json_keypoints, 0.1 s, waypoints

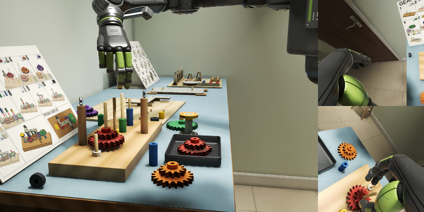R 464 -285 1003, 0 0 -100, 10 100 0, 35, tips 15 22 124, 24 72 125, 7 72 125, -10 41 66, -22 39 59. L 424 -45 1272, 0 0 -100, -100 0 0, 96, tips 15 12 123, 21 -106 124, 4 -106 125, -13 -107 122, -28 -104 102. Base. Camera 665 493 1108, -35 -91 -20, -93 36 0
{"right": {"points": [464.0, -284.8, 1122.7, 461.4, -312.7, 1002.8, 466.7, -257.7, 1002.7], "thumb": [14.9, 21.6, 124.2], "index": [23.6, 71.7, 125.5], "middle": [6.8, 72.0, 125.0], "ring": [-9.9, 40.6, 66.1], "little": [-21.8, 39.5, 59.3]}, "left": {"points": [424.7, -45.6, 1392.4, 366.4, -45.4, 1272.6, 482.4, -45.3, 1272.3], "thumb": [15.0, 12.0, 123.1], "index": [21.1, -105.6, 124.2], "middle": [4.0, -106.2, 125.3], "ring": [-12.6, -106.9, 121.5], "little": [-28.1, -104.4, 102.2]}, "base": [0.0, 0.0, 0.000]}

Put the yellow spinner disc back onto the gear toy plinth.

{"right": {"points": [391.9, -310.0, 1125.2, 384.1, -337.1, 1005.2, 399.4, -283.3, 1005.2], "thumb": [15.0, 21.0, 124.3], "index": [23.6, 72.6, 125.5], "middle": [6.9, 72.1, 125.0], "ring": [-9.9, 40.3, 65.4], "little": [-21.6, 39.5, 59.3]}, "left": {"points": [424.1, -45.2, 1392.7, 366.0, -45.1, 1272.8, 482.0, -45.1, 1272.7]}, "base": [-0.5, 0.2, 0.000]}
